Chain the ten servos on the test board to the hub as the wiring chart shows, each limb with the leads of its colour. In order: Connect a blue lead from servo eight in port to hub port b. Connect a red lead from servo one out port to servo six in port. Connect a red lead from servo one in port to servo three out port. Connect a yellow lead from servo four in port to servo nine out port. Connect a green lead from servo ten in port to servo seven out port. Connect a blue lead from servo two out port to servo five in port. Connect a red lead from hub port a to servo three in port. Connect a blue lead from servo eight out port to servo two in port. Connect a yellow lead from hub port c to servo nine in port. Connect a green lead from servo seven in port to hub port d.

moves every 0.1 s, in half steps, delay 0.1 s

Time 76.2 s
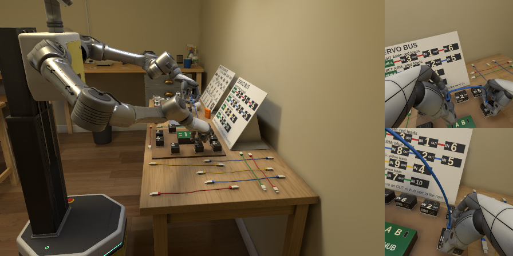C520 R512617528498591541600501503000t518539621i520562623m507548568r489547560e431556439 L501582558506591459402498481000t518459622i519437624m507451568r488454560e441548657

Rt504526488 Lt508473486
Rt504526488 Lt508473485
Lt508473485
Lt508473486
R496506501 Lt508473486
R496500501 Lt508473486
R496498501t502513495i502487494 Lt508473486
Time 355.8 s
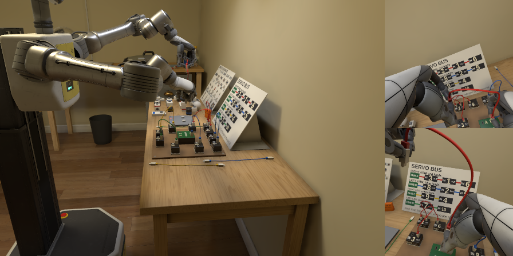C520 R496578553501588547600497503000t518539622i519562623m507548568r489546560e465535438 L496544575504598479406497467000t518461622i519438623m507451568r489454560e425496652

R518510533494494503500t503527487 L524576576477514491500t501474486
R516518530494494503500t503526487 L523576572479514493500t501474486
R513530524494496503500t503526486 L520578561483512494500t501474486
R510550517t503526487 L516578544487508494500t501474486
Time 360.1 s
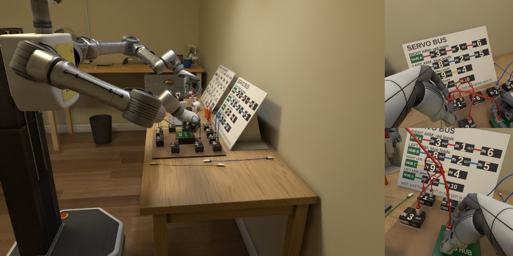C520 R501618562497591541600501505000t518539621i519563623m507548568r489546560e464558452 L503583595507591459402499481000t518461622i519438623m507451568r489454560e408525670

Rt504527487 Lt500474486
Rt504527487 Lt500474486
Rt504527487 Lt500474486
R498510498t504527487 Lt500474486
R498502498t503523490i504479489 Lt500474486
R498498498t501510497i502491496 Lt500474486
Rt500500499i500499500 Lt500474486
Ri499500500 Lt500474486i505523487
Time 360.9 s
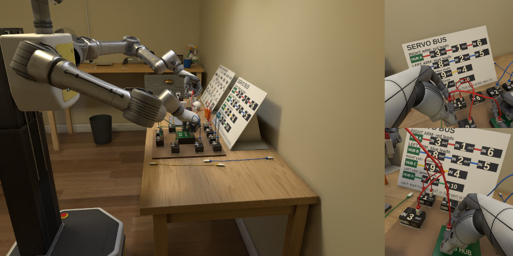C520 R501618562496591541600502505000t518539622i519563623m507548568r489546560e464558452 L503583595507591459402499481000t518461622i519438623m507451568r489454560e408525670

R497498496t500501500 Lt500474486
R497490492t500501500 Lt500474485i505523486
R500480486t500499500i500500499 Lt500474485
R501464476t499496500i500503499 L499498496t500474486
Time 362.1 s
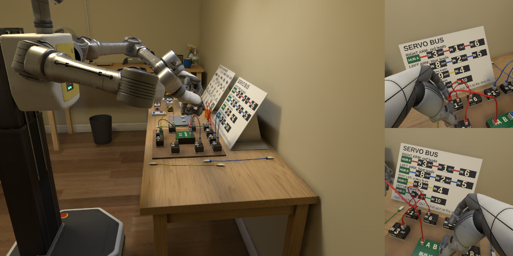C520 R503590544497591541600501505013t516530622i518572623m507547579r489543571e463537434 L504584591507591459402499481000t518461622i519438624m507451568r489454560e411527668

R507446430e473452444 L499584494t500474485e511550489
R506462438 L496594497500500500500t500474486e508558489
R504472452 L496588497t500474486e504564488
R504482468 L498574500500500500500t499474486
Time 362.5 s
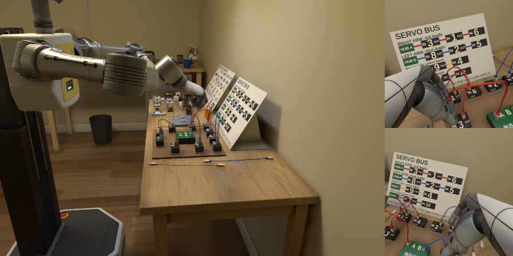C520 R505579531497591541600501505013t516530622i518572623m507547580r489543571e458527422 L504600590506591460402498481000t518461622i519438624m507451568r489454560e412536667

R500490484 L500554500t499474486
R499496496 L498536500t499474486
L496522499t499474486
L498508500t499474486
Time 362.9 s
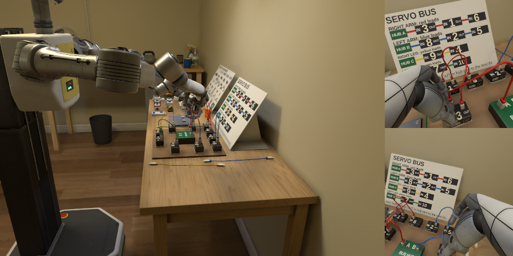C520 R505577527496591541600502505013t516530622i518572623m507547580r489543571e456524418 L504612590506591459402498482000t518461622i519438624m507451568r489454560e412546665

Lt499474486
Lt499474486
L498498498t499474486
Lt499474486
L496504501500498500500t499474486
L491512505500494498500t499474486
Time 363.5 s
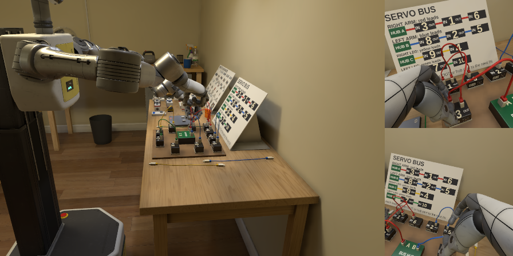C520 R505577527496591541600502505013t516530622i518572623m507547580r489543571e456524419 L504614590506591460402498481000t518461622i519438624m507451568r489454560e412547665

L492512503500494498500t499474486
L494510501t499474486
R498498498 L498510500t499474486
L498512500t499474486
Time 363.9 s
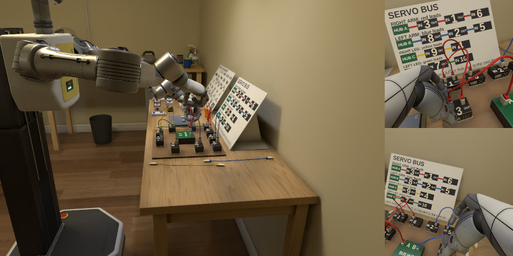C520 R505577527496591541600502505013t516530622i518572623m507547580r489543571e456524419 L503616590508591460402499478000t518461621i519438624m507451568r489454560e411550665

L498514500t499474486
L498516500t499474486
L498516500500500502500t499474487
L496516499t499474487
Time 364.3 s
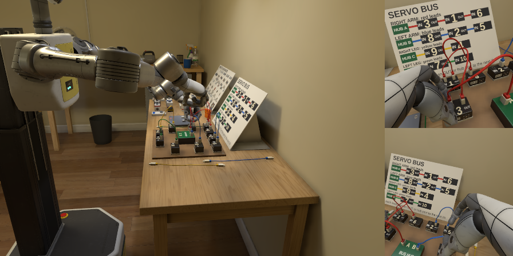C520 R505577527496591541600502505013t516530622i518572623m507547580r489543571e456524419 L503616590508591460402499478000t518461621i519438623m507451568r489454560e411550665

L496518499t499474487
Lt499474487
Lt498474488
L496516497t498474488
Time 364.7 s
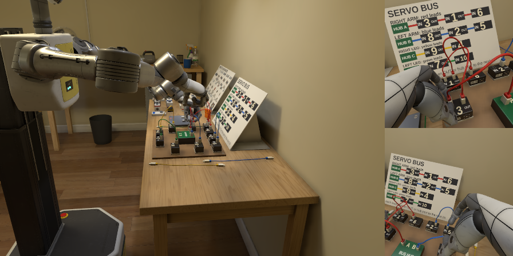C520 R505577527496591541600502505013t516530622i518572623m507547580r489543571e456524419 L503617591508591459402499478000t518461620i519438623m507451568r489454560e411550665

Lt498474488
L497514496t498474488
L497516496t498474488
L497518496t498474488
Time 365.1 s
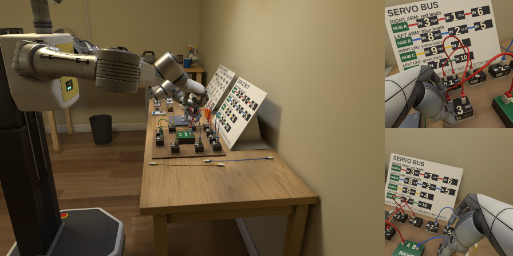C520 R505577527496591541600502505013t516530622i518572623m507547580r489543571e456524419 L503617591508591460402499478000t518461620i519438623m507451568r489454560e411551665

Lt498474488
L494512497t498474488
Lt498474488
Lt498474488
Lt498474488
R498500498498502500500 L496506497t498474488
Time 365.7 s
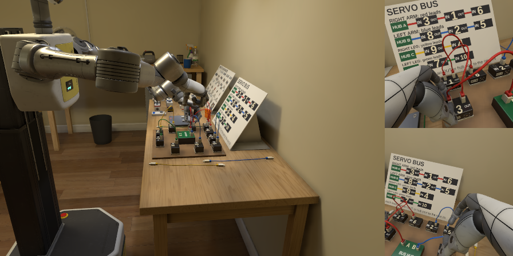C520 R505577527496591541600502505013t516530622i518572623m507547580r489543571e456524419 L503618591508591460402499478000t518461620i519438623m507451568r489454560e410551664

R499500494498506502500 L496500497t498475489i504523487
R501500490496514503500 Lt497480492i503518491
R502500482492522503500 L496500497t497485494i502513494
R501502478489530505500 L496500497t498494498i500506498
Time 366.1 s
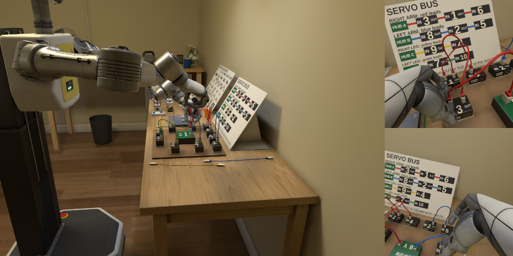C520 R506577525498592538600503496013t516530622i518572623m507547580r489543571e457524420 L503618591508591460402499478000t518461621i521438624m507451568r489454560e411551665

R501504474487534504500 L496498497t500500499i499501500
R503504474487536506500 L496492503t500501500i499500500
R503504474485536506500 L495484509i499501499
R503504474485536506500e518484533 L493472519
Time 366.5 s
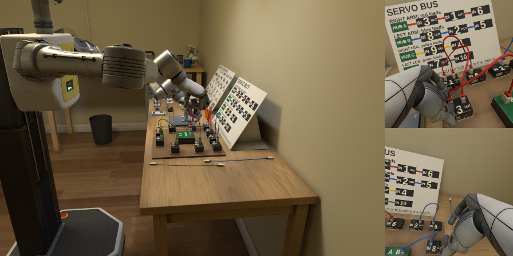C520 R507578520502595532596506474013t516530622i518572623m507547580r489543571e459523423 L503617591507591460402498478003t518463621i519436625m507451568r489454560e410551665

R504502472485536506500 L495458526t500501500i500500499
R504502472485536506500 L494442533t499505500i500495499m500500501r500501501
R503504474485536506500 L493430539t499507501i499492500m500501506r500502505
R506506472485536508500 L494418546r500501506e479426523
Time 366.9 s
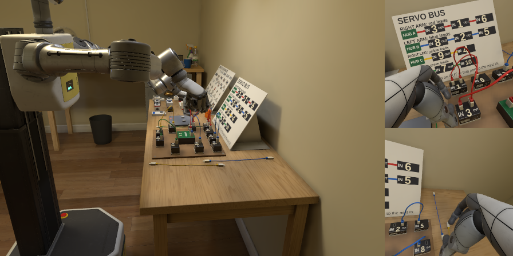C520 R508579514505598521587506450013t516530622i518572623m507547580r489543571e462520428 L502608597508591460402499478007t517465621i519434623m507452568r489454561e408544668

R506506472487536508500 L494408548t499502501m500500507r500501506e475416523
R506504472487536506500 L489406537t500501500i500498500m500500506r500501506e478422517
R503506474485536506500 L483410520500502500500t500502500m500500505
R505518476487534506500 L477418489500504500500
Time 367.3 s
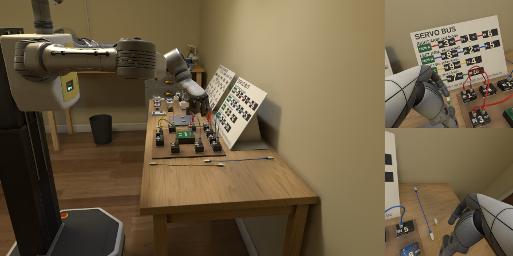C520 R510580508504599510569505427013t516530622i518572623m507547580r489543571e465519436 L500588606508591459402499479013t516470622i518428623m507453578r489456570e400525674

R505538478489528505500e512506534 L471432460500506500500i500499500m500500502r500500501
R504560482492520503500e510514530 L468440433500508500500
R502576488494516503500 L464444417500508500500t500501500
R499592492496512503500 L465448415500508500500
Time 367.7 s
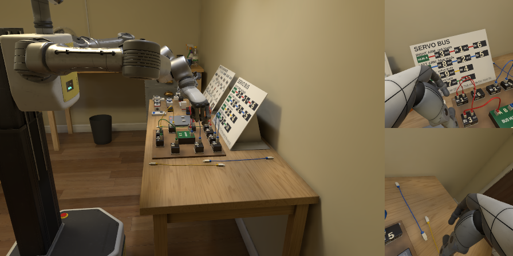C520 R510590505502600504557502418013t516530622i518572623m507547580r489543571e466520440 L495576597507591459402500482015t516471622i518427623m507453580r489456571e400521674

R499600492496510501500 L468456423500508500500e530484484
R501594492496508499500 L475466442e526484485
R501582492498508500500 L483476461498504500500
R499560490498506500500 L490488481
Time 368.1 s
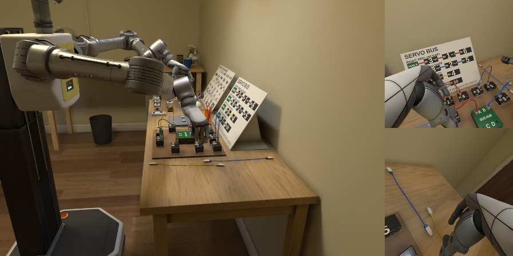C520 R511609503500600501551500414013t516530622i518572623m507547580r489543571e468532445 L489569583506591459401500486015t516472622i518427623m507453580r489456571e405517671

R499538492498504500500
R499518496
R498506498500502500500 L498498498
hold
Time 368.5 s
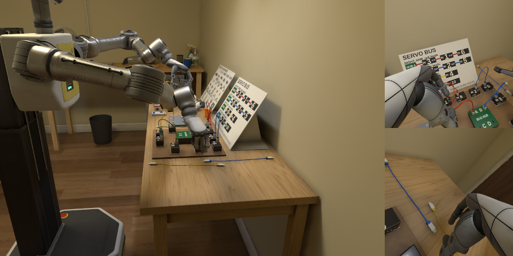C520 R511617502500600500548500412013t516530622i518572623m507547580r489543571e467538446 L489568582505591458401500487015t516472622i518427623m507453580r489456571e406517671

hold
R504506499
R512514500502502498500
R524528501e503514521
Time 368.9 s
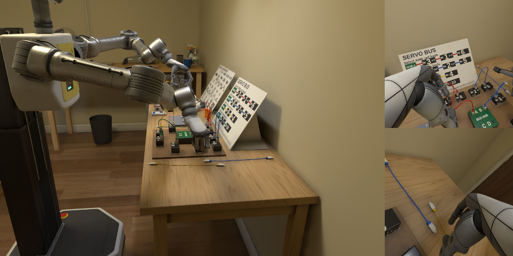C520 R512618502500600500548500412013t516530622i518572623m507547580r489543571e467539447 L489568582505591458401500487015t516472622i518427623m507453580r489456571e406517671

R530536502500502500500
R524540501500502500500
R512538502
R504528499
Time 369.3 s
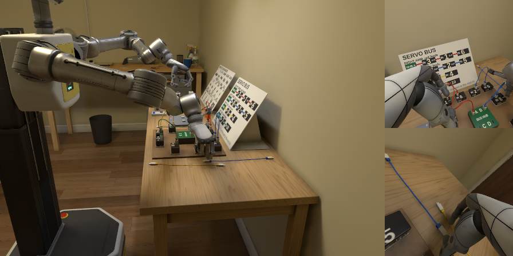C520 R517625503500600500546500411013t516530622i518572623m507547580r489543571e468542451 L489568582505591458401500487015t516472622i518427623m507453580r489456571e406517671

R498518498
R498508498
hold
hold
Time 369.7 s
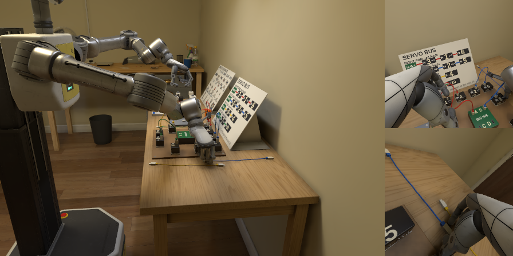C520 R517629503500600500546500411013t516530622i518572623m507547580r489543571e467545452 L489568582505591458401500487015t516472622i518427623m507453580r489456571e406517671

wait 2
R498500498
Rt500502501i500497501
Rt500501500i500498500
Rt501509498i502491497m500500498r500501498
Rt502517495i503484493m500500496r500500497
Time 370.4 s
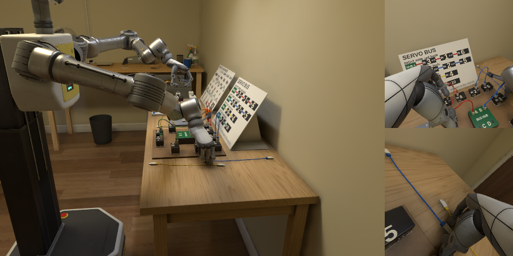C520 R518629503500600500546500411011t517531622i518570624m507547580r489543571e467546452 L489568582505591458401500487015t516472622i518427623m507453580r489456571e406517671

R498500500t502518494i503483492r500500497
Rt499495502i499505503m500500502r500500502
Rt499494502i499507504m500500502r500500503
R498502498t498493502i498508504m500500502
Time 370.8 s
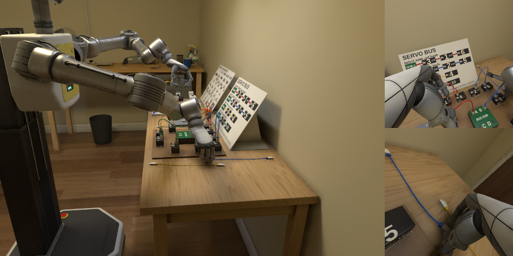C520 R518629503500600500546500411000t518538621i519563621m507547577r489543569e467546452 L489568582505591458401500487015t516472622i518427623m507453580r489456571e406517671

Rt500506498i500494498r500500499
Rt502517495i503486494m500500498r500500497
Rt502523492i504480490m500500496r500500497
Rt501518493r500500497
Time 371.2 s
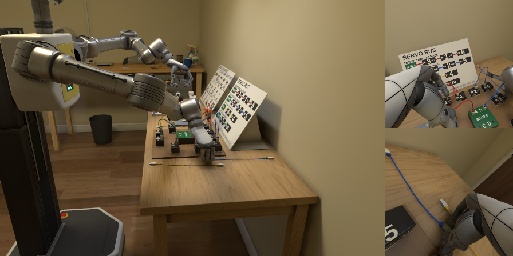C520 R518630503500600500546500411000t518538621i519563622m507547578r489544569e467546452 L489568582505591458401500487015t516472622i518427623m507453580r489456571e406517671

Rt502519492i502483491m500500497r500500497
R498500500t501518492i501482491m500500497r500500497
Rt502519492m500500497r500501497
Rt502519493m500500497r500501497
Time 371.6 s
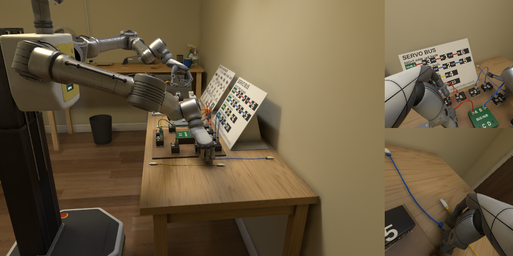C520 R518630503500600500546500411000t518539621i521563622m507547573r489544565e467546452 L489568582505591458401500487015t516472622i518427623m507453580r489456571e406517671

R498502498t502519492m500500497r500501497
Rt502518492m500501497
Rt502518492r500501498
hold
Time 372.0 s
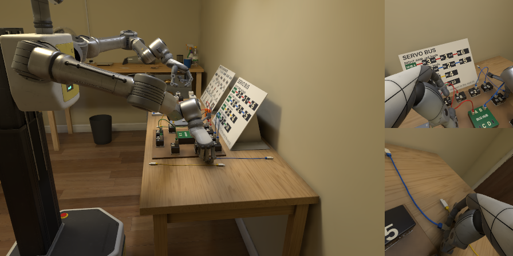C520 R517630503500600500546500411000t518540621i523562623m507548569r489545561e467546452 L489568582505591458401500487015t516472622i518427623m507453580r489456571e406517671

hold
R498494498
R498484498
R498466498
R498450498
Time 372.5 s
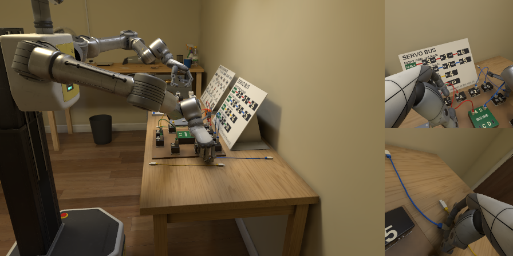C520 R517628503500600500546500411000t518540621i523562623m507548568r489546561e467545452 L489568582505591458401500487015t516472622i518427623m507453580r489456571e406517671

R498430500
R498418500e505452491
R498408498e505444491
R500406498e503444490
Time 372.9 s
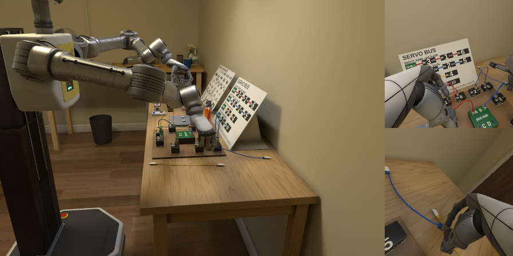C520 R517614503501600501546500411000t518540621i523562623m507548568r489546561e468538449 L489568582505591458401500487015t516472622i518427623m507453580r489456571e406517671

R500404498e503448494
R500404500e502446498
R504406501t505518492m500501499r500501500e501426504
R514412500t505518492e501424510
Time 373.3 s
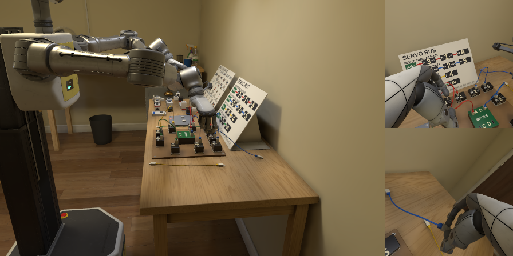C520 R518594503501600501546500411000t518540621i523562623m507548568r489546561e468526446 L489568582505591458401500487015t516472622i518427623m507453580r489456571e406517671

R536420503500498500500t505518492i499482489e502446518
R556430507500496500500t505518492e504464531
R579442510500492500500t506518492
R591454512500490500500t506519492
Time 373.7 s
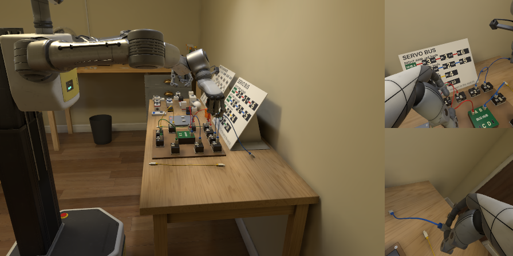C520 R527579504500600501548500412000t518540621i523562623m507549567r489547561e468514449 L489568582505591458401500487015t516472622i518427623m507453580r489456571e406517671

R593460510500486500500t506519492
R582464509500482498500t506519492
R560462506501478496500t506519492 L497498494
R536454505501476496500t507519492 L497498490
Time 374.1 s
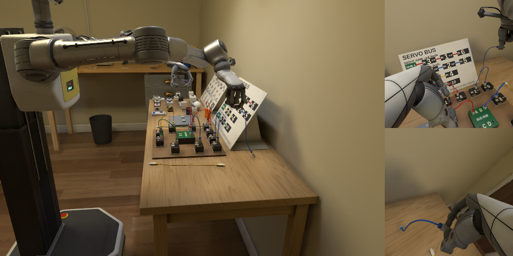C520 R546570507499600501559501419000t518540621i523562623m507549567r489547561e470512460 L489568582505591458401500487015t516472622i518427623m507453580r489456571e406517671

R512440504501472496500t507519492e495468491 L498500486
R494430503501470496500t507519492e491458477 L498500482
R479420505500468498500t507519492e486454468 L497502477
R468416510500468500500t507519492 L497504475
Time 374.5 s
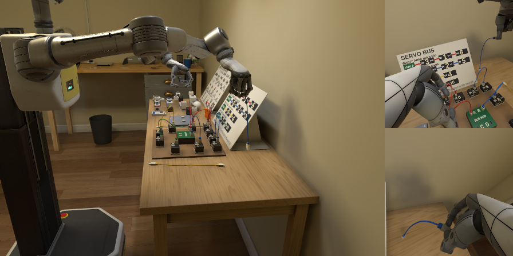C520 R547559508500600500572500431000t518540621i523563623m507549567r489547561e469505458 L489568579505591458401500487015t516472622i518427623m507453580r489456571e408518670

R462412515500466500500t508519492 L499504474
R453414518502466500500t508519492i500482489 L500504472
R445414523502466500500t508519492 L500504472
R438416526500466502500t508519492i501482490e479454477 L500502472
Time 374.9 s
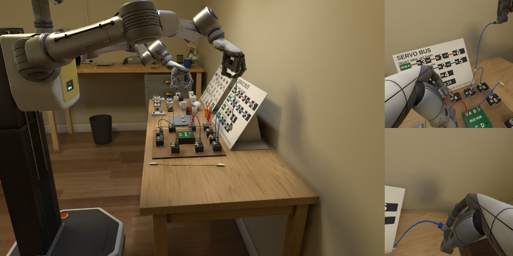C520 R539541511501600500587500450000t518539622i520563623m507549567r489547561e465496450 L489569574505591458401500487015t516472622i518427623m507453580r489456571e412520668

R429414531500466502500t508520491i503484492e478454481 L500502472
R423418534502466502500t508520491e478456483 L499504474
R417432536502466502500t508520491i503484491e480464483 L500504472
R416448537500468502500t508519491 L500504472
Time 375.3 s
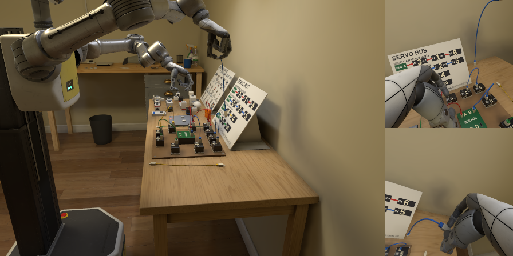C520 R525525518501600501596500472000t518540622i519563623m507549567r489547561e460486444 L489570569505591458401500487015t516472622i518427623m507453580r489456571e416522665

R419468536500470502500t508519491i502483490 L500504472
R425484535502470502500t508519491i501482489 L499504474
R432494529502472502500t508518492i499481489 L499502474
R440498524500476502500t508518492i498481488 L500502472
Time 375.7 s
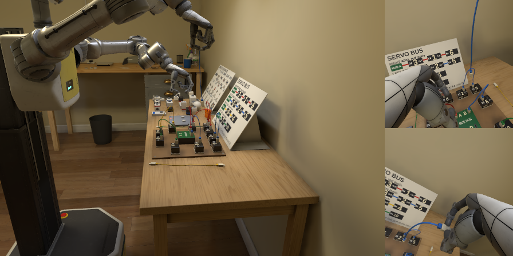C520 R509519525501600500600499494000t518540621i523563623m507549567r489547561e457482441 L490571563505591458401500487015t516472622i518427623m507453580r489456571e421524661

R447500523500480502500t509519492i501482490 L499504474
R455500520502482502500t509519491i502483490e504510501 L499504478
R464500515502486502500t509519491 L498502482
R472500511500490502500t509519491i502482490 L498500484
